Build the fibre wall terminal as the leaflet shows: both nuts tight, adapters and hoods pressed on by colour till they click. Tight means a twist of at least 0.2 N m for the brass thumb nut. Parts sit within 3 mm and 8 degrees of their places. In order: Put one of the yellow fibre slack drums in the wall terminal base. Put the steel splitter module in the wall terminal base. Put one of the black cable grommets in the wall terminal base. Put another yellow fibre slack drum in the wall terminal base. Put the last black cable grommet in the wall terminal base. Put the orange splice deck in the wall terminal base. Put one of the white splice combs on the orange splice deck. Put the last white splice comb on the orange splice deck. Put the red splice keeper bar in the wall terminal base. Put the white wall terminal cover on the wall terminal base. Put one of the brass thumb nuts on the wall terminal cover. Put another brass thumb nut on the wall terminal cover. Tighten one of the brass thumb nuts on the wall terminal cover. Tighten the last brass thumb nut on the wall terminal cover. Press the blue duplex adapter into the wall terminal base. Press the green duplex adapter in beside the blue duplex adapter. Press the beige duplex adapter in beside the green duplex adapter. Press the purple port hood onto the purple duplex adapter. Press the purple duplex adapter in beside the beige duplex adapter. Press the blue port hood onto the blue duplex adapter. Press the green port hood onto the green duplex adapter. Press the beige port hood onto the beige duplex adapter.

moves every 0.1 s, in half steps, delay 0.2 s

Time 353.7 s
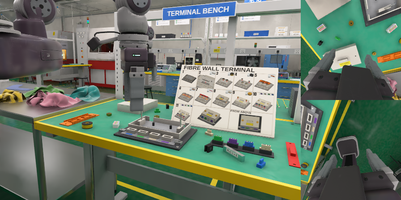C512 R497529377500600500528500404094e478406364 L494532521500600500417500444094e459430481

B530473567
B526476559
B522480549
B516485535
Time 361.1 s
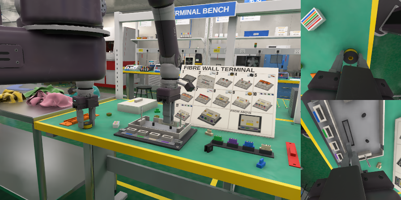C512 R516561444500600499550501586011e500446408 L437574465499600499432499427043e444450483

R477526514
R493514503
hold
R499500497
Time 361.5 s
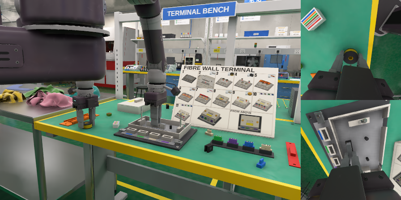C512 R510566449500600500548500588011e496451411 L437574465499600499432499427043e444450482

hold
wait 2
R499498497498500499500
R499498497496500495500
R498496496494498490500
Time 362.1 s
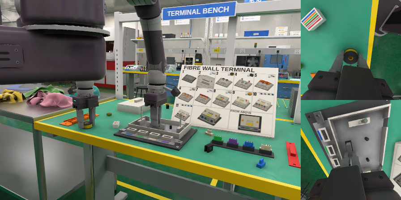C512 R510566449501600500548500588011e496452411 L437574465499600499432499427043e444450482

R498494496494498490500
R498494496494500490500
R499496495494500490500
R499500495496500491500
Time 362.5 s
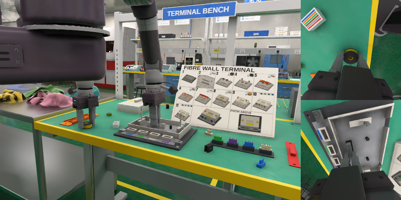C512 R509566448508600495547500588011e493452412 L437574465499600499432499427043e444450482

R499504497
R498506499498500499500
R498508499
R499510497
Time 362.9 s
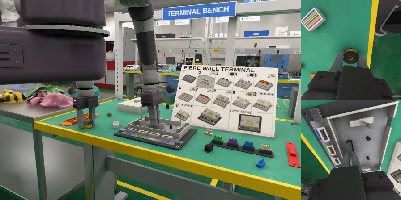C512 R509567448512599493547501588011e491453413 L437574465499600499432499427043e444450482

R499512495
R498508496
hold
hold
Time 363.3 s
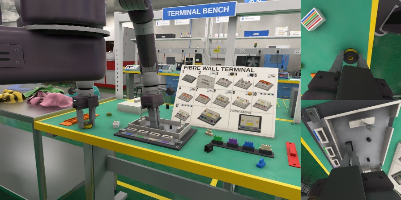C512 R510569448512599493547500588011e491455413 L437574465499600499432499427043e444450482

R499498497500500500500
hold
hold
hold
R499498497500500500517
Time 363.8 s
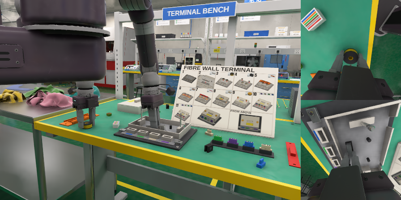C512 R510569448512599493547500588011e491455413 L437574465499600499432499427043e444450482

hold
hold
hold
hold
hold
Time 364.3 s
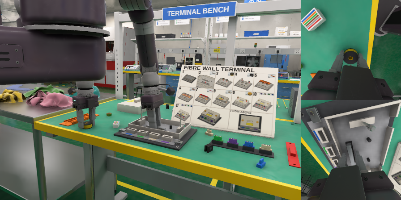C512 R510569448512599493547501588028e491455413 L437574465499600499432499427043e444450482

R498480499502500501510 L501476498
R496460491502500504500 L508452498
R492456451502504504500 L541444494
R489460409502510504500 L577444488500498500500
R488468388502512504500 L601448486500496500500
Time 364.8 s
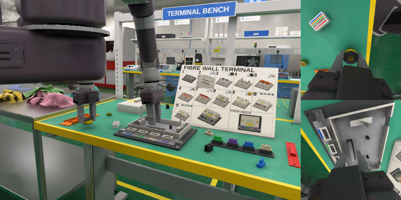C512 R509562444510599494549500587038e492446411 L440566465499600500432499427043e448441479

R486474380501512505500 L611452489499496497500
R486472382500512504500 L616456490
R487470385501514503500 L618454489498496499500
R489472386501514503500 L616454485498496499500
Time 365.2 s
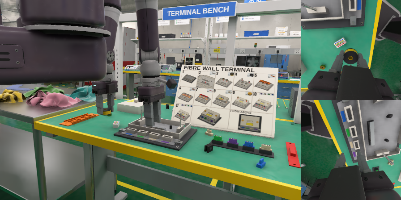C512 R506556419506600496556500583038e494432402 L464556462499600500433500425043e465429463

R486474382500512504500 L616456485499496497500
R483476380501512505500 L619472487
R481476384502512504500 L622496487500496500500
R483478396501510503500 L618524486
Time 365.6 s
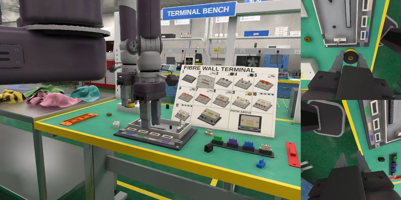C512 R504550398504600497563500578038e496425390 L486548460500600500436500423043e472423453

R485482412501508503500 L613546486499496497500
R489486437501504503500 L610556487
R493490461501502503500 L602556489
R497494482 L575550491
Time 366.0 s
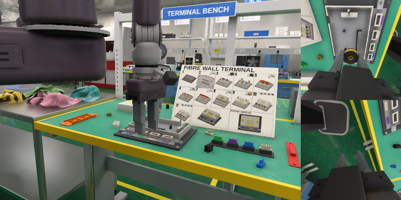C512 R501546376501600500568499573038e494419368 L514557457498600499438499422043e486437446

R497498493 L544542493
L518528497
L505514499
hold
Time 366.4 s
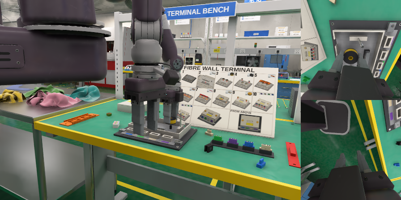C512 R501545374500600500569500573038e494419366 L526566456499600499438499422043e491449444

hold
L498500499
hold
hold
hold
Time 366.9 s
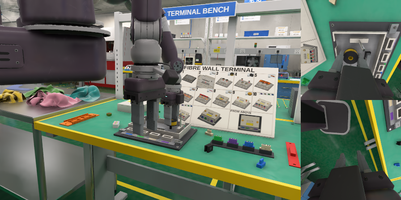C512 R501545374500600500569500573038e494419367 L526567456500600499438499422043e492450444

hold
L495498497
L494500494
L498504496
L499508497
L500508500
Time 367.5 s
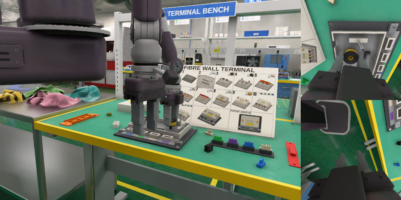C512 R500545374500600500569500573038e494419367 L525567456500600499438499422043e492450444

L498508499
L498510499
L498508499
L498508499
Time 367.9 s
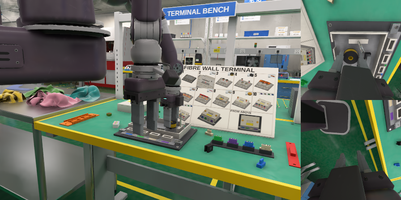C512 R500545374500600500569500573038e494419367 L525570456500600500438499422043e492452444

L498508499
L498508499
L498506499
L500498500
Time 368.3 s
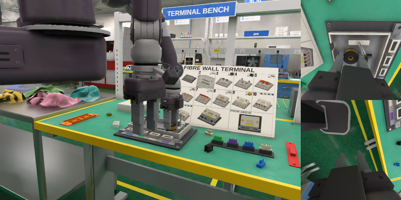C512 R500545374500600500569500573038e494419367 L525571456500600499438499422043e492454444

L498498499
hold
hold
hold
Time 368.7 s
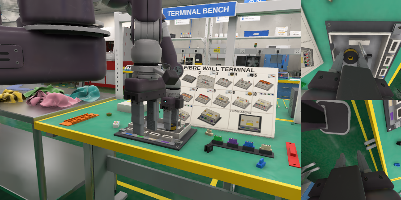C512 R501545374500600500569500573038e494419367 L526571456500600499438499422043e492454444

hold
L498498499500500500514
L498498499500500500509
hold
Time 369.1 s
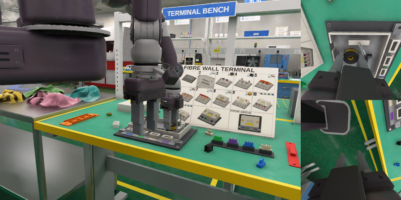C512 R500545374500600500569500573038e494419367 L525571456500600499438499422045e492454444

hold
hold
hold
L498476499
L493448496500504500500
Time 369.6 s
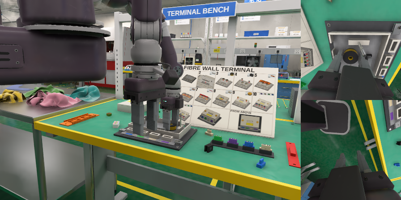C512 R500545374500600500569500573038e494419367 L525571456500600499438499422052e492454444

L469426486500532500500
L444418473500560500500
L431422468500572500500
L430436472501570503500
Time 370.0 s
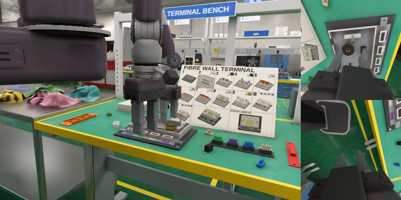C512 R501545374500600500569500573038e494419367 L519557453501600500421500438052e488438442

L449456481501550503500
L465472488499528502500
L481486493499512502500
hold
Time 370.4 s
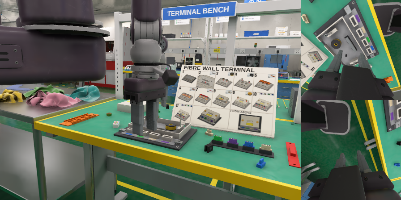C512 R500545374500600500569500573038e494419367 L508547448501600500404501472052e482425439

hold
L498498499
hold
B505501505
B515503514
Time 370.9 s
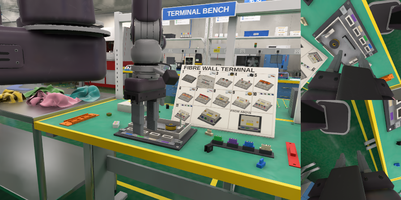C512 R500545374500600500569500573038e494419367 L508546448500600500404500473052e481425439

B525505523
B535506532
B544508541
B550510547
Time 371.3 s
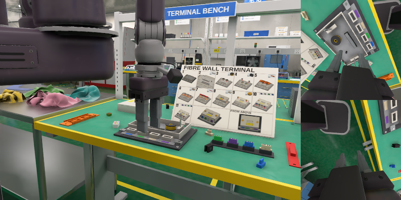C512 R505545382501600500565499576038e502419378 L509546457500600500405500468052e484425449

B556512552
B559513556
B562514559
B562514559
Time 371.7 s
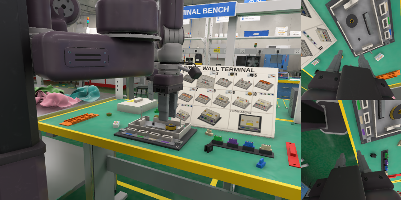C512 R520545410500600500553500585038e517419406 L512546484500600500411500454052e489425474

B561514557
B557512554
B553511550
B546510543
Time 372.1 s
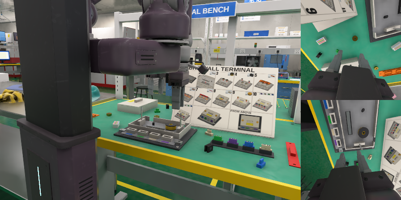C512 R531545445500600500537500593038e528419440 L510546517500600500420499439052e489425502

B538508535
B529505527
B519503518
B508502508
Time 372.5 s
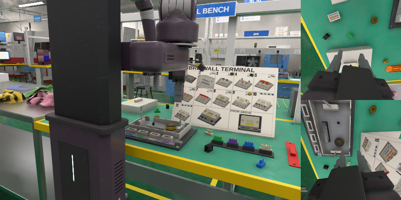C512 R535545471500600500525500597038e532419463 L505546539500600500429500430052e486424520

hold
hold
hold
hold
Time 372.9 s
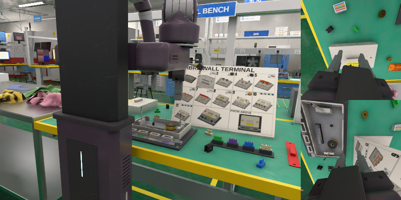C512 R535545475500600500523500597038e533419465 L504546543500600500430500428052e485424522

L516510508500514500481
L533520511500530500500
L559534519500552500500
L580546527501568498500
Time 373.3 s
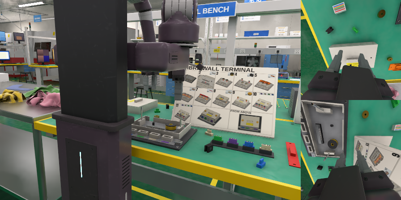C512 R535545475500600500523500597038e533419466 L506548544500600500425499434033e488428523

L586552528501572498500
L581550528501568498500
L560542520501546498500
L538532511501524498500
